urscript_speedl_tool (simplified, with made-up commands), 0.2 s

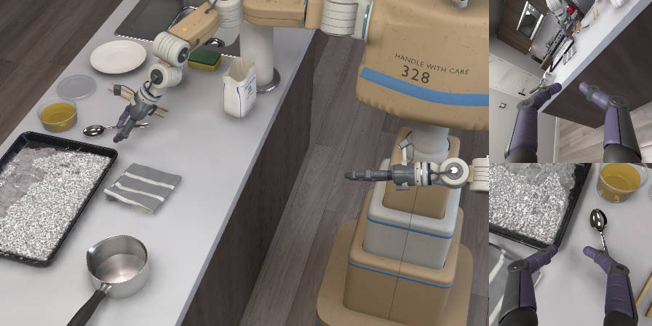R -374 1262 1393, -62 78 -3, 0 3 100, 40, tips 0 -29 146, 0 28 146. L 234 1206 1154, -96 20 18, 27 75 60, 28, tips 0 22 146, 0 -22 147. Camera 2239, -2 71 71, 100 2 0

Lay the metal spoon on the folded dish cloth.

right: speedl(in_tool([0.095, 0.153, 0.099, 0.27, -0.04, -0.34]), a=5)
right: rq_move(173)
right: set_thumb([0.000, 0.000, 0.000])
right: set_index([0.000, 0.000, 0.000])
left: speedl(in_tool([0.000, 0.000, 0.000, 0.00, 0.00, 0.00]), a=5)
left: rq_move(198)
left: set_thumb([0.000, 0.000, 0.000])
left: set_index([0.000, 0.000, 0.000])
